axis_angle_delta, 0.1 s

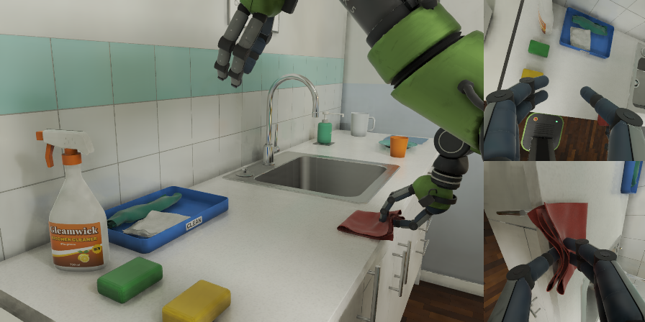R 448 -285 34, 75 3 -67, 67 2 75, 0, tips 0 -10 147, 12 7 148, -12 7 147. L 603 132 380, 46 -12 -88, 14 -97 21, 44, tips 0 31 145, 12 -30 147, -12 -30 147. Base. Camera 282 627 381, 52 -82 -24, -84 -54 1

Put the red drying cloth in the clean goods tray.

right position: 0.8 0.0 1.6; rotation: 0.05 0.88 -0.47 2.2; thumb: 0.0 1.9 -0.9; index: 0.0 -1.7 -0.8; middle: 0.0 -1.4 -0.6
left position: 0.0 0.0 0.0; gripper: 4.5; thumb: 0.0 0.0 0.0; index: 0.0 0.0 0.0; middle: 0.0 0.0 0.0
base: 0.0 0.0 0.0
